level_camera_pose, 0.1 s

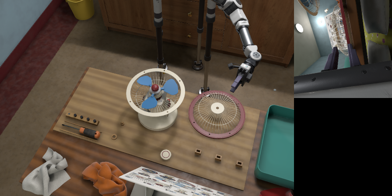R 315 1268 894, -59 -3 -81, -2 100 -3, 24. Base. Camera 1297, -7 83 56, 100 8 0
R579817474441497419498600497024 B500500500

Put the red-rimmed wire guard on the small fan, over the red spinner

R577821472442486420492599488024
